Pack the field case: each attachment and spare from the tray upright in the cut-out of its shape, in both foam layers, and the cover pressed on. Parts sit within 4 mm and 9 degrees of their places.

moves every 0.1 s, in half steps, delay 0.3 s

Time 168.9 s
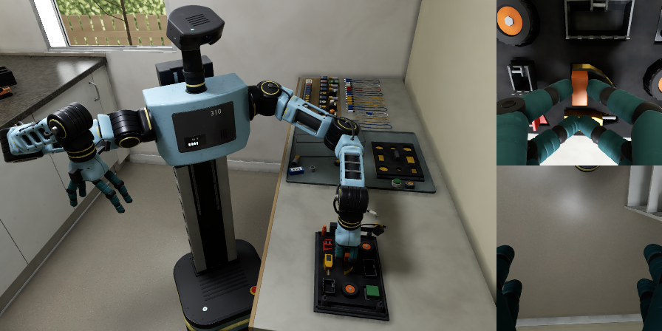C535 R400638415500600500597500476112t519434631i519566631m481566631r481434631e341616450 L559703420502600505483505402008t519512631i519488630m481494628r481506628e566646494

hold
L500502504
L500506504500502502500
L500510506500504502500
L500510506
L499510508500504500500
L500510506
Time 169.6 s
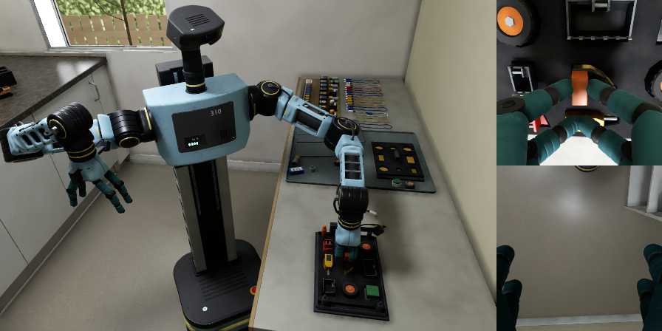C535 R400638415500600500597500476112t519434631i519566631m481566631r481434631e341616450 L559703421501600505483505402008t519512631i519488630m481494628r481506628e567646494

L498508506500504500500
L498506504
Lt500488495i500518492
L500502502
hold
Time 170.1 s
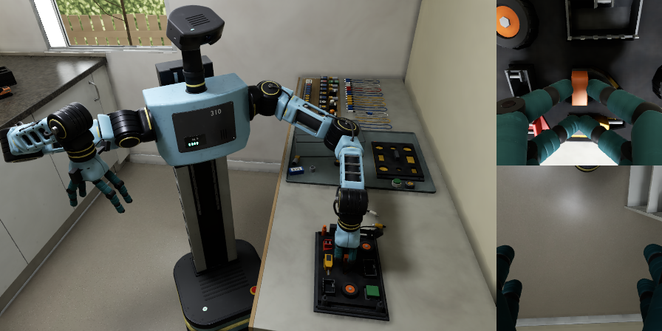C535 R400638415500600500597500476112t519434631i519566631m481566631r481434631e341616450 L559706422501600505480505402008t519512631i519488630m481494628r481506628e567647495

hold
hold
L500498502496500500500
L500498502494498502500
L500500502492496501500
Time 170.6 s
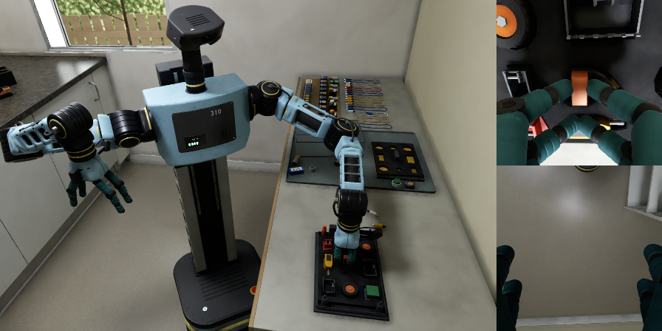C535 R400638415500600500597500476112t519434631i519566631m481566631r481434631e341616450 L559706422501600505480505402008t519512631i519488630m481494628r481506628e567647495

L498500502492496501500
L500502502
L500504500
L500508500498500500500
L500508502
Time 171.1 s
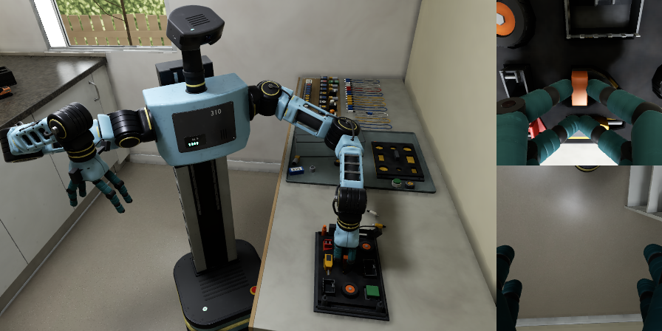C535 R400638415500600500597500476112t519434631i519566631m481566631r481434631e341616450 L559707422500600501481501402008t519512631i519488630m481494628r481506628e568647497

L500506502
L500504502
L500502502
hold
hold
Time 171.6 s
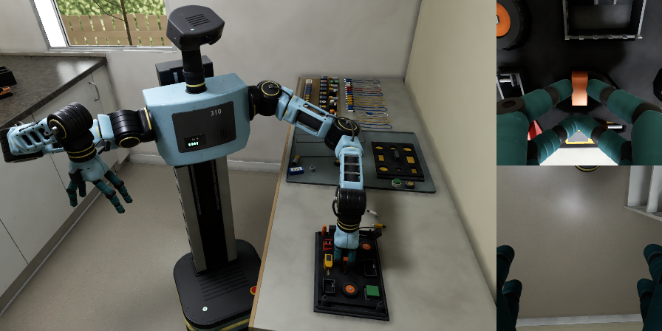C535 R400638415500600500597500476112t519434631i519566631m481566631r481434631e340616450 L559708421500600500482500402008t519512631i519488630m481494628r481506628e568648498

hold
Lt500494497i500509496m500506497r500494497
Lt500499500i500499500m500499500r500499500
Lt500502500i500498500m500498500r500502500
Lt500504500i500496500m500496500r500504500
Lt500504500i500497500m500497500r500504500
Lt500503500m500497500
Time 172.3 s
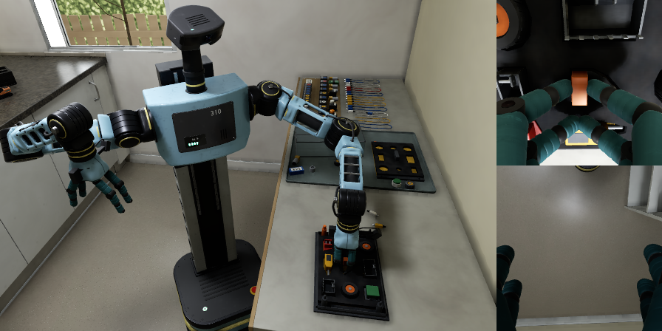C535 R400638415500600500597500476112t519434631i519566631m481566631r481434631e340616450 L559709421500600500481500402010t519513630i519487631m481494628r481506628e568648498

Lm500494501r500506501
L500500502t500501500i500499500m500494502r500507502
Li500499500m500494502r500507502
Lt500501500i500499500m500495501
Li500499500m500497501r500503501
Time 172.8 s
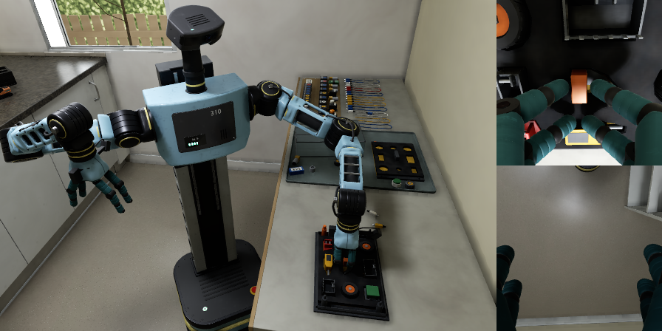C535 R400638415500600500597500476112t519434631i519566631m481566631r481434631e340616450 L559709421500600500481500402018t519517631i519483631m481489629r481511629e568648498

hold
hold
L500486502m500499500
L500470504r500501500
L500450504
L503434508500498500500
